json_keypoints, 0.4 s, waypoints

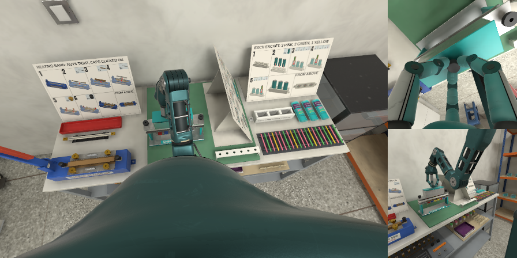R 505 35 216, -2 0 -100, -88 -47 2, 15, tips 0 -14 152, 15 9 152, -14 8 152. Base. Head -7 62. Camera 94 -8 823, 47 -6 -88, -12 -99 0
{"arm": {"points": [507.4, 34.9, 336.4, 520.0, 42.9, 216.1, 489.0, 26.4, 216.9], "thumb": [0.0, -14.1, 151.9], "index": [15.5, 8.9, 152.3], "middle": [-13.5, 7.8, 151.6]}, "base": [0.0, 0.0, 0.000], "head": [-0.121, 1.082]}

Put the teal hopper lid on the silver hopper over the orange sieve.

{"arm": {"points": [501.2, 38.1, 333.7, 511.6, 40.8, 213.8, 493.8, 31.4, 213.7], "thumb": [0.0, 1.6, 144.0], "index": [-5.5, -4.0, 139.3], "middle": [5.3, -3.1, 139.7]}}
